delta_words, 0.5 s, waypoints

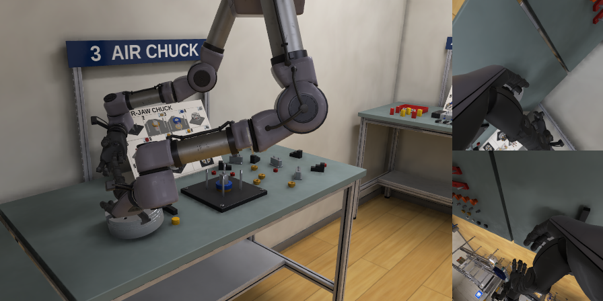R -359 360 1080, 14 -19 -97, -13 97 -20, 61, tips 15 9 125, 24 85 126, 5 84 125, -11 40 66, -27 37 60. L -278 362 871, -54 -22 81, 25 -96 -10, 96, tips 15 12 123, 26 -105 124, 5 -106 125, -16 -106 122, -40 -102 103. Base. Camera 1410, 0 30 95, 100 -1 0

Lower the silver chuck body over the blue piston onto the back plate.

R away 1 tipleft 1 open 1t500499500i500501500m500500500r500500500l500501499 L right 0t500500500i500500500m500500500l500500500 B483423581
